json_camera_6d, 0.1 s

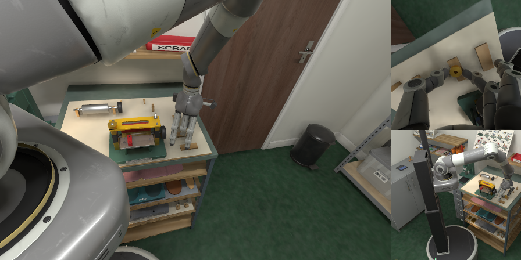R -39 -10 800, -13 74 66, -21 63 -75, 29, tips 0 -27 175, 30 95 176, 0 25 178, -30 95 176. Base. Camera 1374, 13 -74 -66
{"arm": {"position": [-0.039, -0.010, 0.800], "rotation": [0.968, 0.241, -0.073, -0.213, 0.631, -0.746], "gripper": 0.029, "thumb": [0.000, -0.027, 0.175], "index": [0.030, 0.095, 0.176], "middle": [0.000, 0.025, 0.178], "ring": [-0.030, 0.095, 0.176]}, "base": [0.000, 0.000, 0.000]}

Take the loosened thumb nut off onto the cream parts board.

{"arm": {"position": [-0.035, -0.035, 0.777], "rotation": [0.966, 0.246, -0.079, -0.222, 0.628, -0.746], "gripper": 0.037, "thumb": [0.000, -0.031, 0.175], "index": [0.030, 0.112, 0.167], "middle": [0.000, 0.029, 0.178], "ring": [-0.030, 0.114, 0.166]}, "base": [0.000, 0.000, 0.000]}
